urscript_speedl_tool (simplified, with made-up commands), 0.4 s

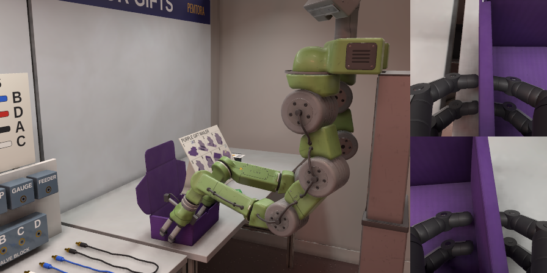R -35 627 1522, -42 85 31, 47 -8 88, 12, tips 19 -14 128, 18 14 128, -18 15 128, -18 -14 124. L -128 616 1298, -48 85 21, 41 1 91, 5, tips 17 14 129, 18 -6 130, -18 -6 130, -18 15 129. Base. Camera 635, 0 20 98, 100 0 0

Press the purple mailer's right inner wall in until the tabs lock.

right: speedl(in_tool([0.017, 0.000, -0.026, 0.00, 0.00, 0.00]), a=5)
right: rq_move(255)
right: set_thumb([0.000, 0.000, 0.000])
right: set_index([0.000, 0.005, 0.003])
right: set_middle([0.000, 0.005, 0.002])
right: set_ring([0.000, -0.002, 0.003])
left: speedl(in_tool([0.001, 0.000, 0.001, 0.00, 0.00, 0.00]), a=5)
left: rq_move(255)
left: set_thumb([0.000, 0.000, 0.000])
left: set_index([-0.003, 0.003, 0.000])
left: set_middle([-0.003, 0.001, 0.002])
left: set_ring([-0.003, 0.000, 0.001])
set_base([0.000, 0.000, 0.000])
